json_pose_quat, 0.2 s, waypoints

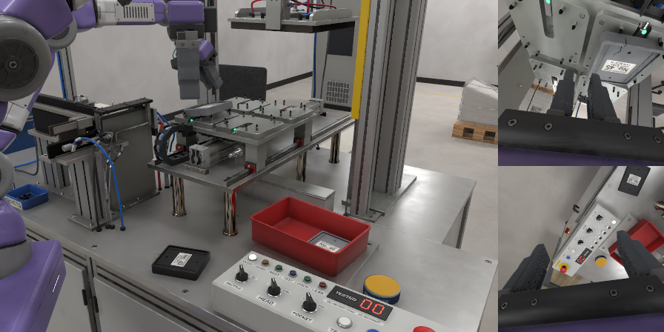R 429 3 505, 0 0 -100, 0 100 0, 94. L 517 532 401, 47 25 -85, -69 70 -18, 22. Camera 406 -690 641, 16 92 -37, 99 -17 0
{"right": {"position": [0.429, 0.003, 0.505], "rotation": [0.000, 0.000, -1.000, 0.000], "gripper": 0.094}, "left": {"position": [0.517, 0.532, 0.401], "rotation": [0.278, -0.385, 0.880, 0.019], "gripper": 0.022}}

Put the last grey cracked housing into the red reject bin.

{"left": {"position": [0.511, 0.559, 0.392], "rotation": [0.279, -0.387, 0.879, 0.014]}}
